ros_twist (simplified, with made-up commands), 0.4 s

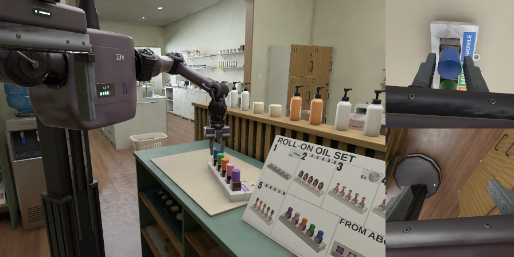R 402 -400 426, 0 0 -100, 0 -100 0, 110. L 292 472 105, 0 0 -100, 83 55 0, 39. Base. Camera 666 -571 478, -42 88 -23, 90 43 -1

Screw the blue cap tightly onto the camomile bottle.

right_twist: {linear: {x: 0.000, y: 0.000, z: 0.000}, angular: {x: 0.00, y: 0.00, z: 0.00}}
right_gripper: {position: 0.110}
left_twist: {linear: {x: 0.001, y: -0.001, z: 0.000}, angular: {x: 0.00, y: 0.00, z: 0.17}}
left_gripper: {position: 0.022}
cmd_vel: {linear: {x: 0.000, y: 0.000}, angular: {z: 0.000}}
